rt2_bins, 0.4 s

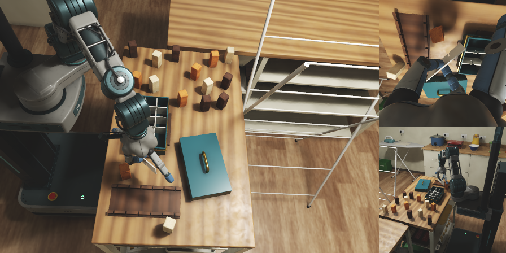R 423 -216 128, 5 -4 -100, 66 75 0, 0, tips 0 -9 157, 126 0 136, 0 8 156, -126 0 136. Base. Camera 492 -594 1011, 9 49 -87, 100 0 10

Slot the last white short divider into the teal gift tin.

0 129 161 128 125 124 182 255 128 128 128 128 128 128 128 128 128 128 128 128 128 128 128
